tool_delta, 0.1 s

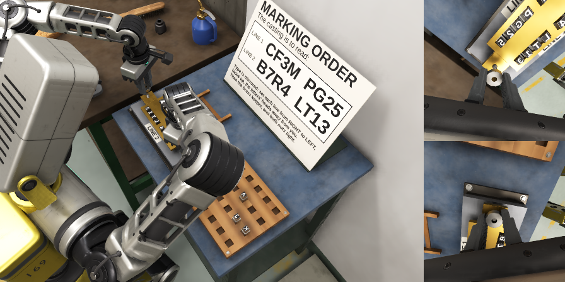R -85 859 526, 0 100 0, -53 0 -85, 24. L -211 829 713, 0 100 -1, -44 -1 -90, 24. Base. Camera 912, -2 85 53, 100 2 0

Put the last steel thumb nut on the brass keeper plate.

R500500500500500500476 L500500510500500500476 B500500500
